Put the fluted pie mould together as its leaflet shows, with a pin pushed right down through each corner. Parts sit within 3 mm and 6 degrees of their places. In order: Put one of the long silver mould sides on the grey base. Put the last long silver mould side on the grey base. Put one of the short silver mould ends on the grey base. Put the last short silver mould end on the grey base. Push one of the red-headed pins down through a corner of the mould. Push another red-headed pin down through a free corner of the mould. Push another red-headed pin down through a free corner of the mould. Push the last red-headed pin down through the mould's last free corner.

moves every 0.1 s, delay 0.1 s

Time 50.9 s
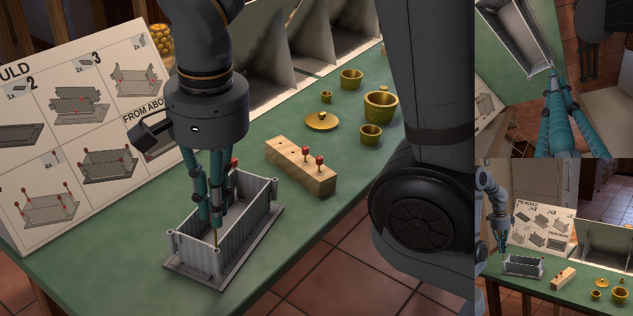C535 R488616380500600500597500477013e529509355

R500510500
R500514500
R500517500
R500517500500500500500
R500516500
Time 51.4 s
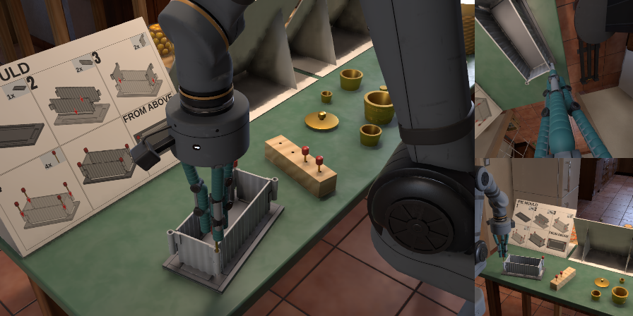C535 R488624380500600500597500477013e524511357

R500514500
R500511500
R500508500
R500505500
R500503500
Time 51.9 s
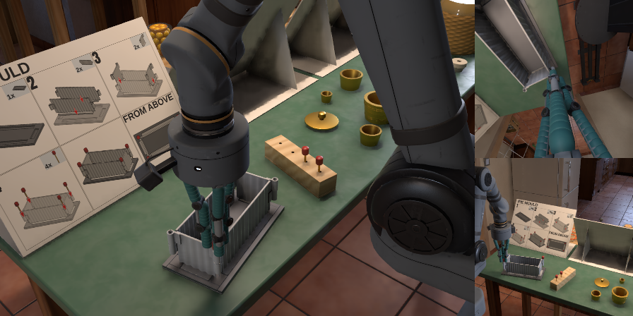C535 R488630380500600500597500477012e521512360

hold
hold
R500500500500500500516
hold
R500499500
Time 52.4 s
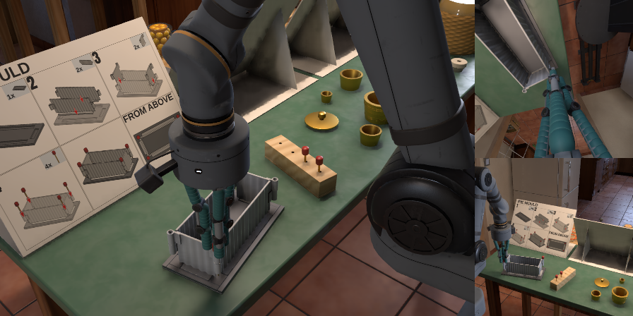C535 R488630380500600500597500477014e521512359

hold
hold
hold
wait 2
R500494500
R501488500
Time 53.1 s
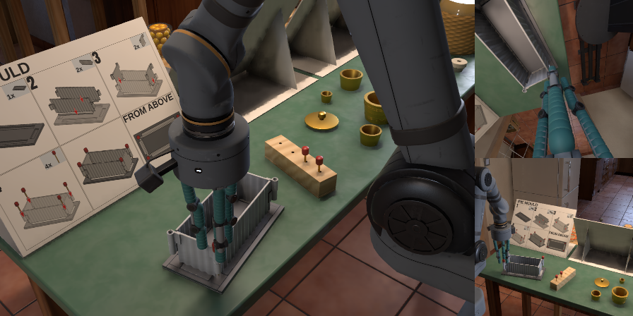C535 R488630380500600500597500477029e521512359

R503487503
R507489509
R515493520
R524497530
R532499539
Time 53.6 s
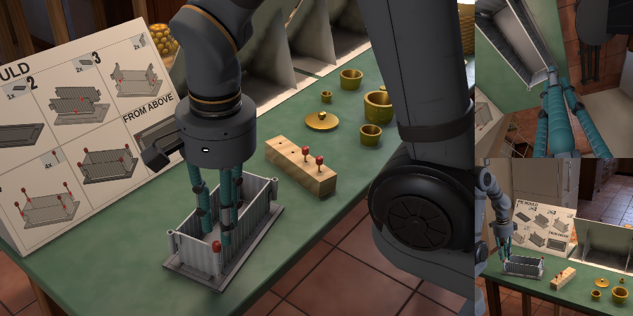C535 R491624384500600501597500477029e527511360

R536500544
R537500546
R537500546
R537501545
R538501546
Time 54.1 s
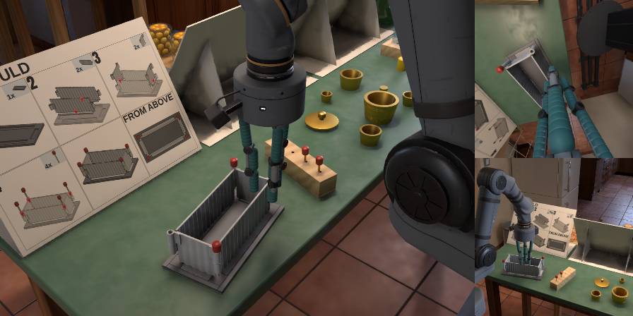C535 R512624410500600500597500477029e539512377

R537500545
R537500545
R533503542
R529506536
R519509523501500501500
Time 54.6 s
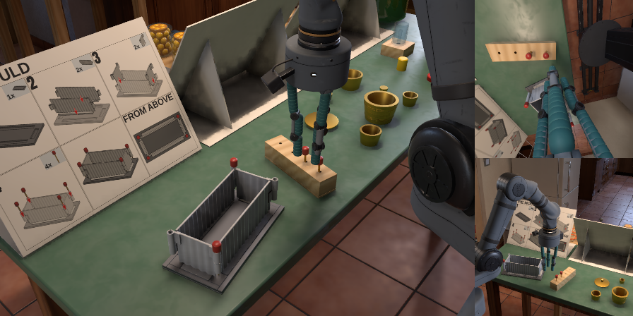C535 R529625433500600500597500477029e547515390

R510509512
R503505504501500500500
R500502501
hold
hold
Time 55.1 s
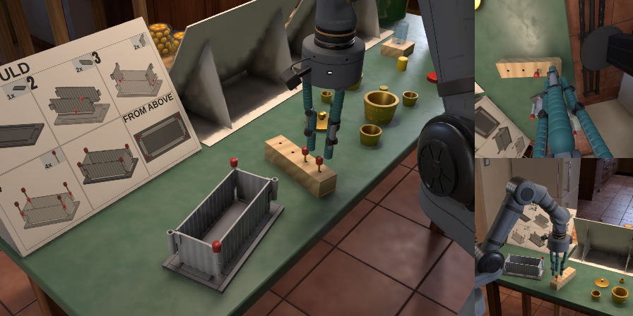C535 R535628439499600500597501477029e550518396

R499503500
R499507500
R499511500500500499500
R500514501
R500512500
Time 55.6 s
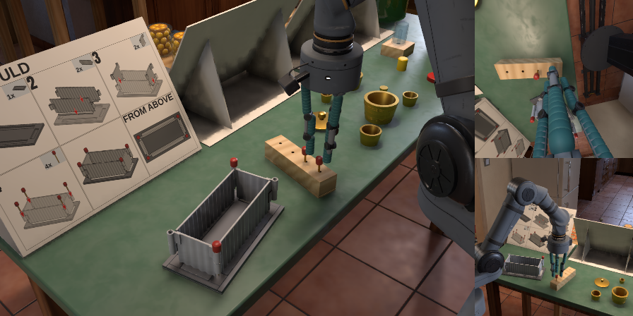C535 R534631439500600500597500477029e549519397

R500508500
R500504500
hold
hold
R500500500500500500472
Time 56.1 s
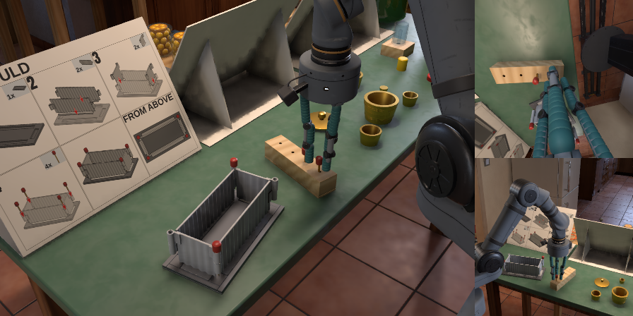C535 R534635440500600500597500477029e548521399

hold
hold
hold
hold
hold
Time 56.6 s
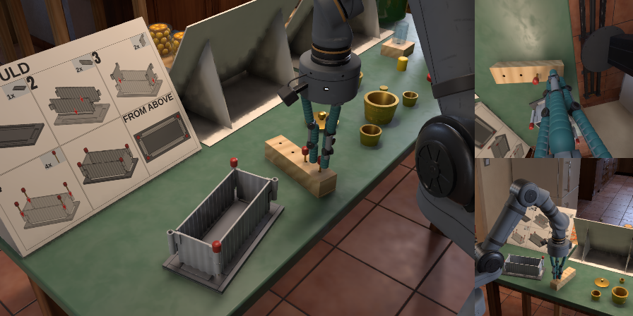C535 R534635440500600500597500477013e548521399

hold
hold
hold
hold
R499493500
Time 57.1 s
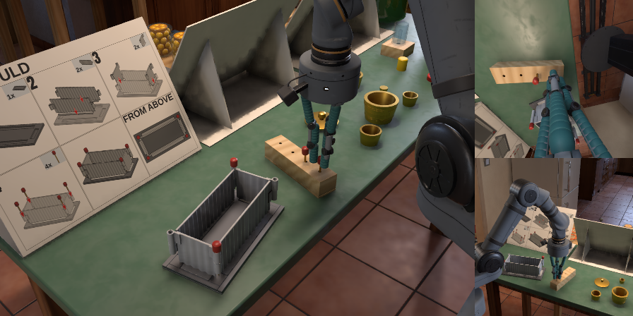C535 R534635440500600500597500477013e548521399

R499485500
R500475500
R500468499e509489486
R497468497
R493472494
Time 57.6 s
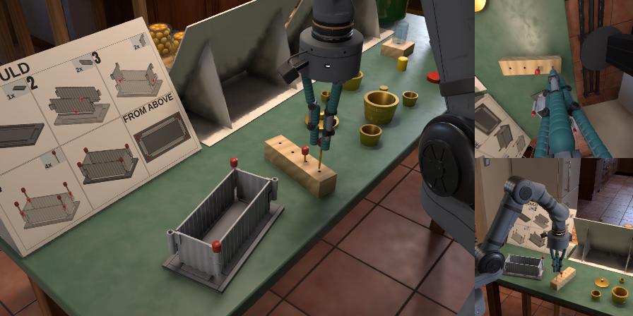C535 R534623439500600501597500477012e551517394

R486479490
R479484486
R472490480
R467496476
R466500475
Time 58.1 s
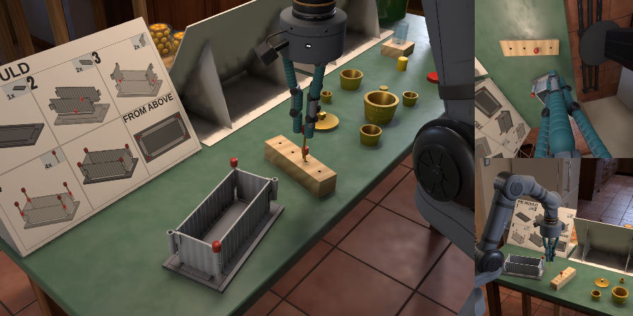C535 R523614431500600500597500477013e548513385

R469501477
R479503484
R490505492
R497504498
hold
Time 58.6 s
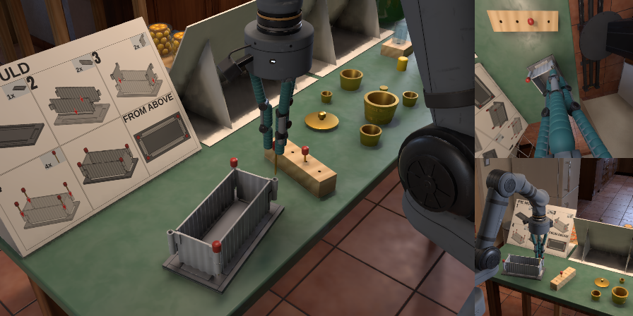C535 R512615422500600500597500477013e541513380

R500500500
hold
hold
R500502500
R500504500
R500506500
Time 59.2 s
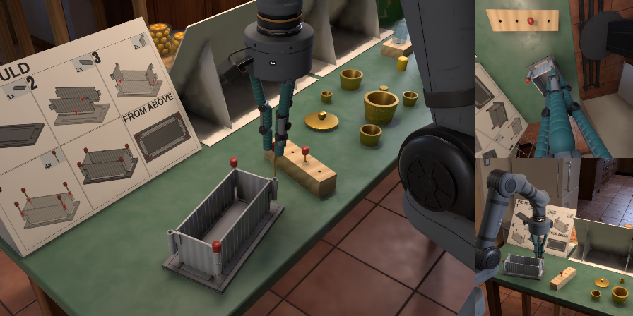C535 R512616422500600500597500477013e540513380

R500508500
R501511499
R501514500
R500516500
R499518500
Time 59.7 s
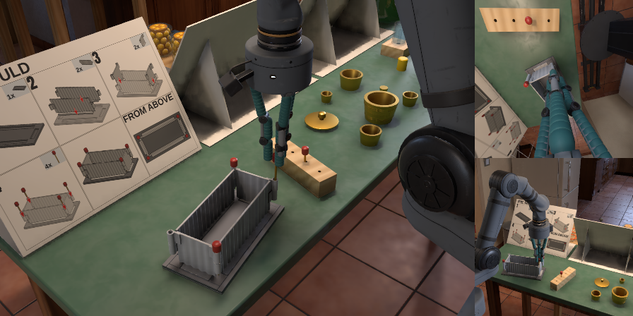C535 R512623422500600500597500477012e539514383

R500517500
R500514500
R500511500
R500507500
R500505500
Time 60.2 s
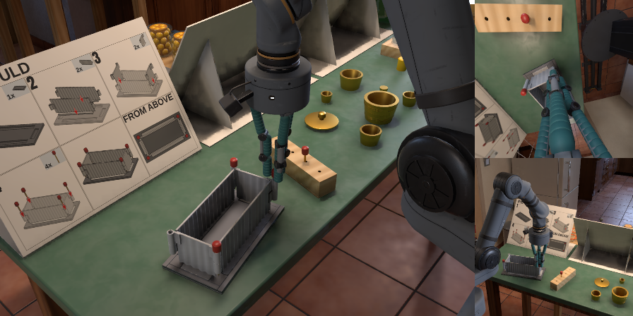C535 R512630422500600500597500477012e536517386

R500503500
hold
hold
R500500500500500500516
hold
hold
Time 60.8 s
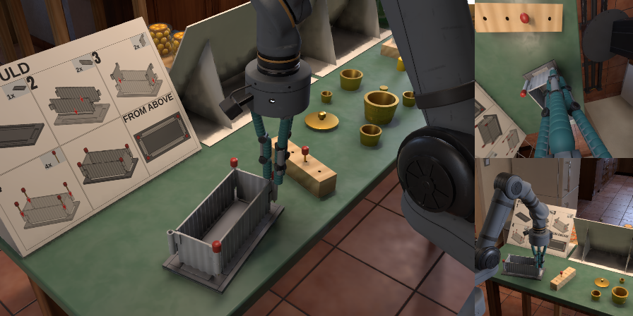C535 R512631422500600500597500477013e536517387

hold
hold
hold
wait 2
R500494500
R500488500
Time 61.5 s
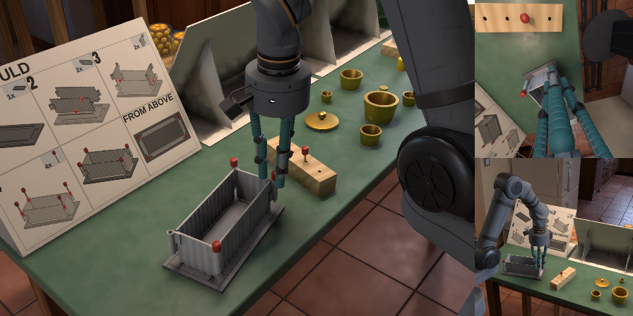C535 R512631422500600500597500477029e536517387

R502487502
R504489506
R510493515
R517496525
R524499536
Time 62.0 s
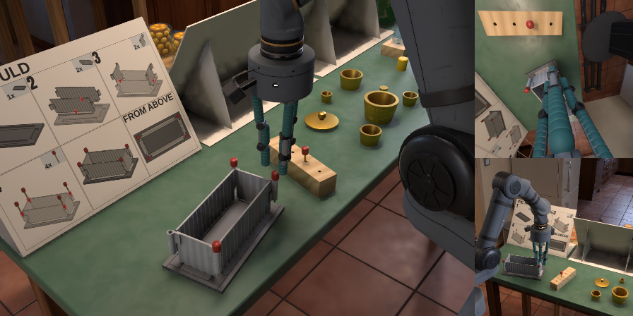C535 R514625425500600500597500477029e539516386

R528501541
R527504538
R523506532501500501500
R514508520
R507508510
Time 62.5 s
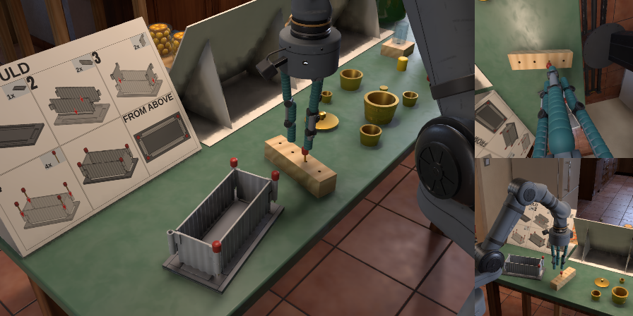C535 R527626445500600500597500477029e546521399

R502505504
R500502501
hold
hold
R499506500
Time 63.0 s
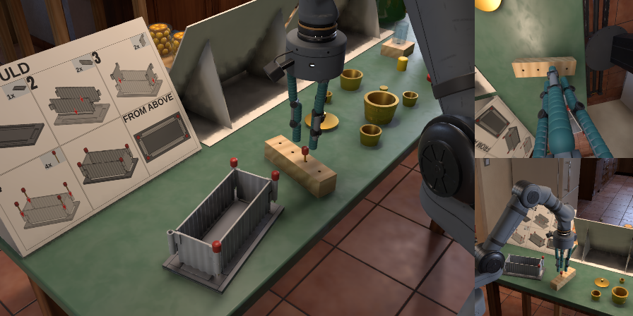C535 R529628448499600501597501477029e547523401

R498513500499500499500
R499515500
R499514500
R500508500
hold
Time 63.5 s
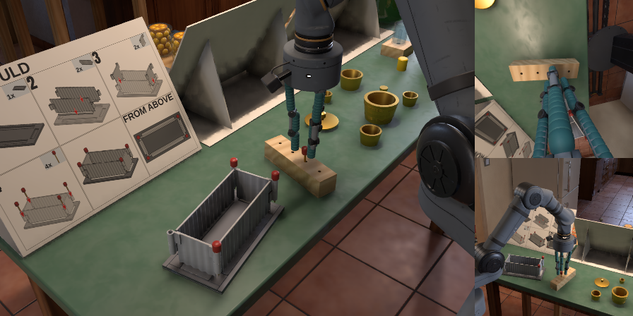C535 R528634448500600500597500477029e545525404

hold
R500500500501500500472
hold
hold
hold
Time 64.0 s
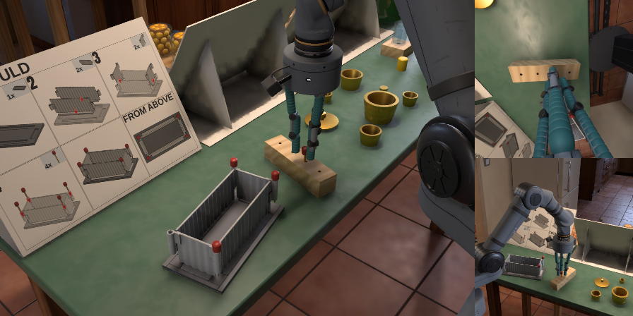C535 R528635448500600501597500477017e545525404

hold
hold
hold
hold
hold
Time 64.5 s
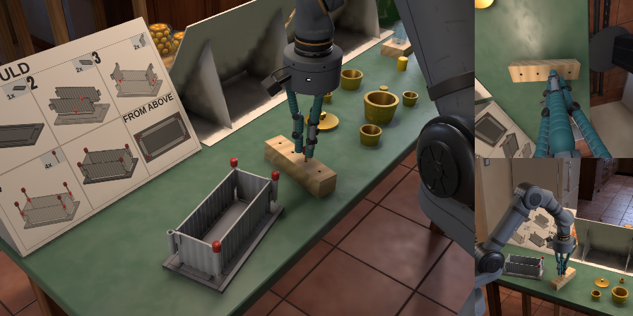C535 R528635448500600501597500477013e545525404

hold
R500493500
R500485500
R500474500
R499467499
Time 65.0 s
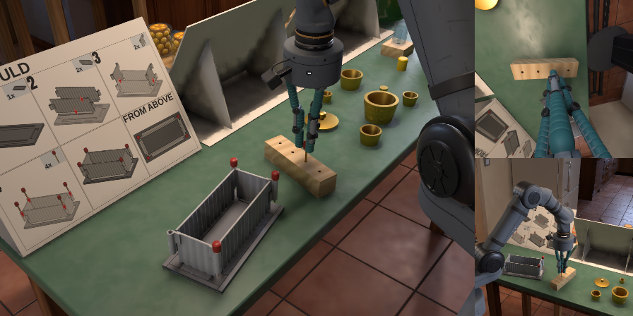C535 R528628448500600501597500477012e546523401

R496468496499500500500
R492473492
R486479487
R480484481
R472490474
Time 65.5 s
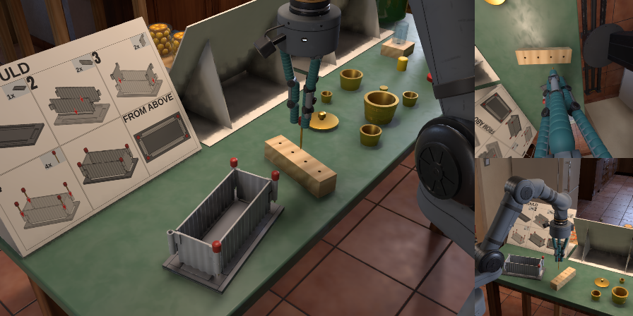C535 R524615443500600501597500477012e547518395

R466495469
R461498464
R458500461
R457500459
R457500459
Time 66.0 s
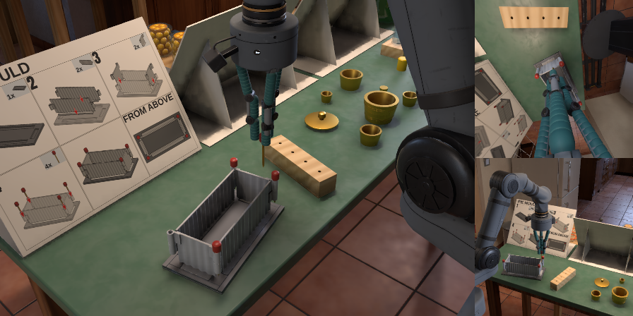C535 R504613424500600501597500477012e537515383

R458500460
R458500460
R457500459
R457500460
R462501465
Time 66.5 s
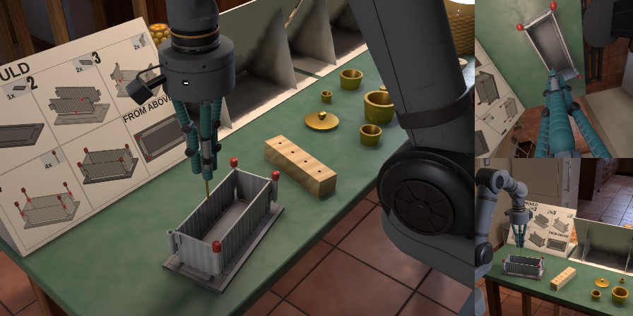C535 R481613402500600500597500477012e524514370

R470502472
R481504481
R490504490
R496503497
hold
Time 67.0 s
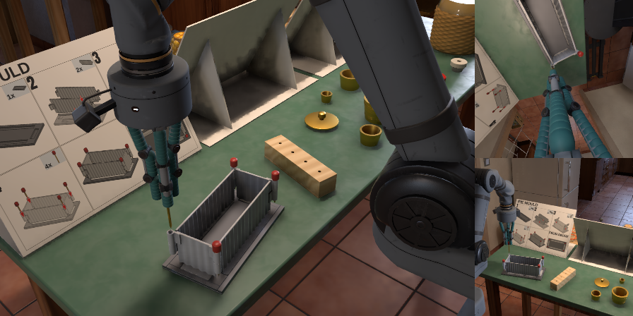C535 R469615390500600500597500477012e515516364

hold
R500500500
hold
R500502500
R500504500
R500506500
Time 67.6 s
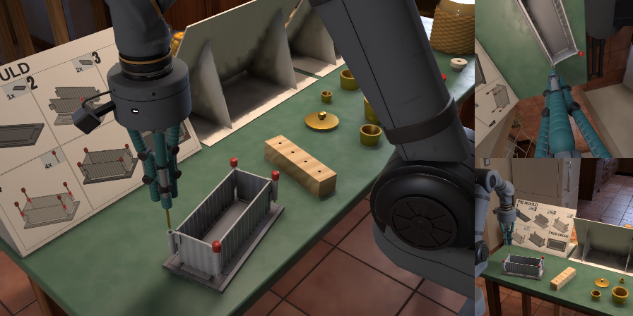C535 R469616390500600500597500477012e515516364

R500507500
R500511500
R501515500
R501517500
R500517500
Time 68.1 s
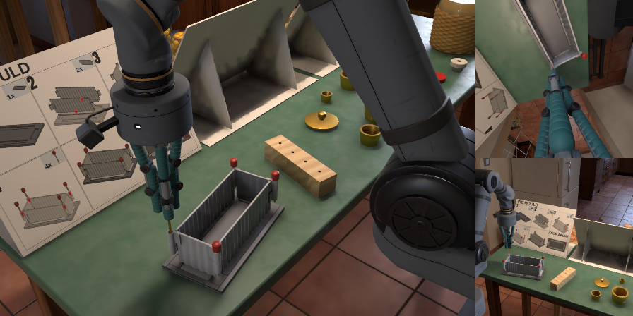C535 R469622390500600500597500477012e513517365

R500516500
R500514500
R500511500
R501508500
R500505500
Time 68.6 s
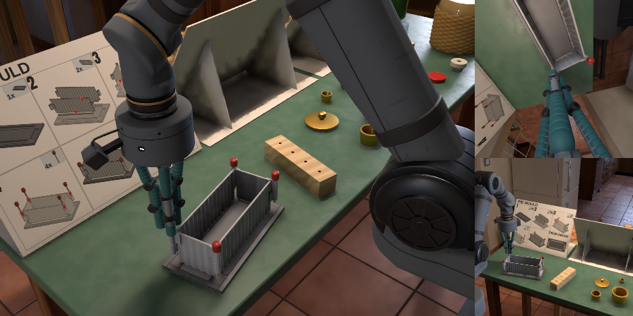C535 R469630390500600500597500477012e510520367

R500503500
hold
hold
R500500500500500500516
hold
R500499500
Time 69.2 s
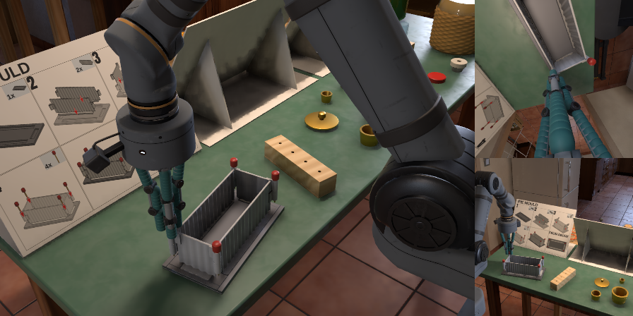C535 R469630390500600500597500477015e510520367

hold
hold
hold
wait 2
R500495500
R500488500
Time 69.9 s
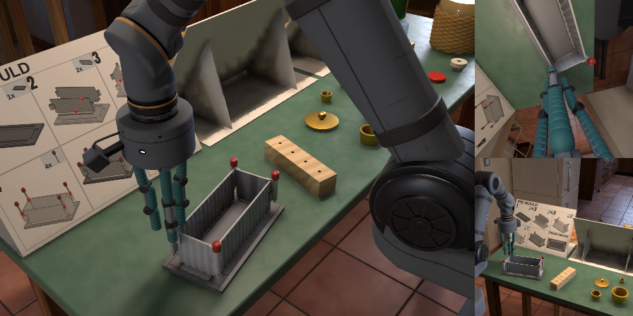C535 R469630390500600500597500477029e510520367

R500476500
R501467499500500499540
R504460497500500499540
R507457495500500500540
R509459494500500500540e522489492
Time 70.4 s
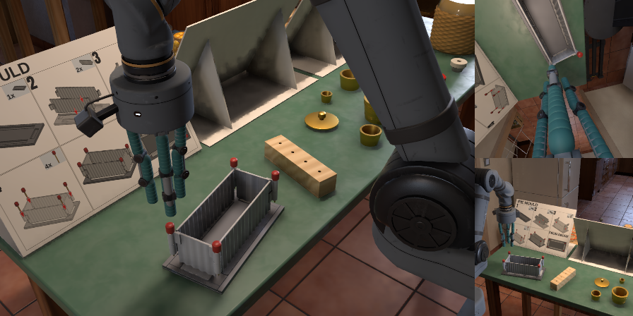C535 R471614389500600501597500477036e516516363

R510465493499500499537
R508475495499500499500
R504485497
R502493498
hold
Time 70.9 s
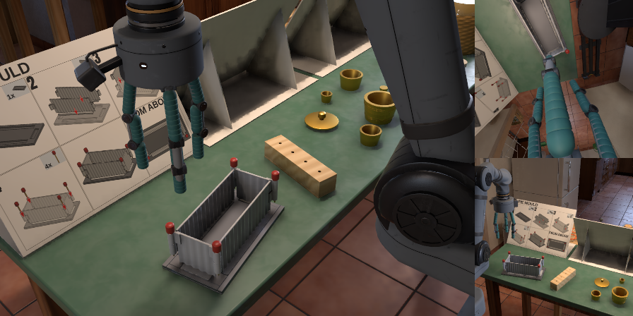C535 R475599387500600500597500477077e525511359

hold
hold
hold
hold
hold
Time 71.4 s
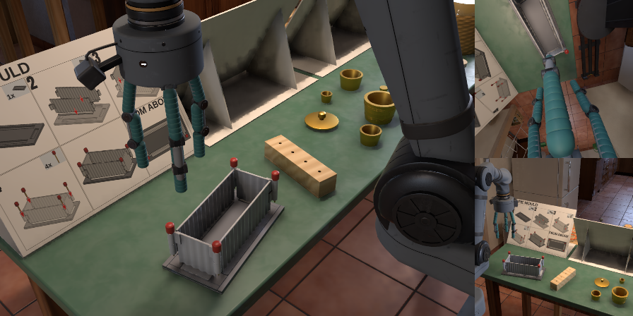C535 R475599387500600500597500477077e525511359

hold
hold
hold
hold
hold
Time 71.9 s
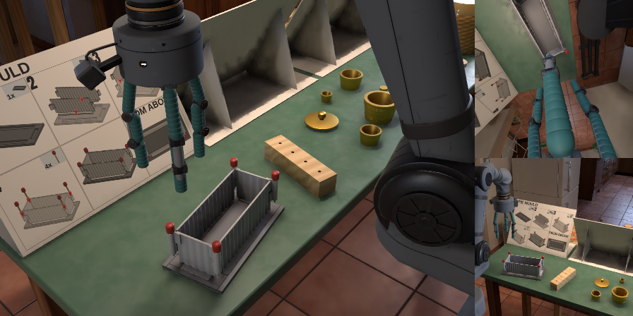C535 R475599387500600500597500477077e525511359

done
